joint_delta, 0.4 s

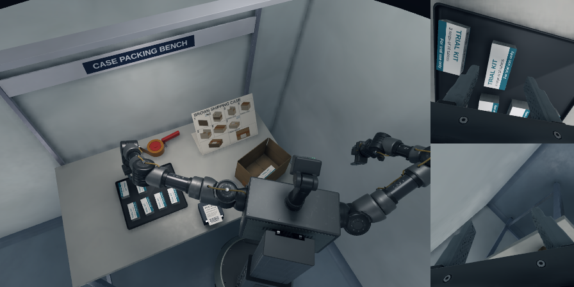R joints -43 136 28 121 -43 -5 65, 526 -371 297, 37 0 -93, -93 0 -37, 80. L joints 98 89 -127 58 -65 15 -82, 253 804 120, -1 0 -100, 59 -81 0, 64. Torso joints 779. Base. Camera -437 225 1649, 54 10 -83, 20 -98 2

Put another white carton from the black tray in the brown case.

R497501500498501499499500 L347526483612690502613500 T501 B500500500
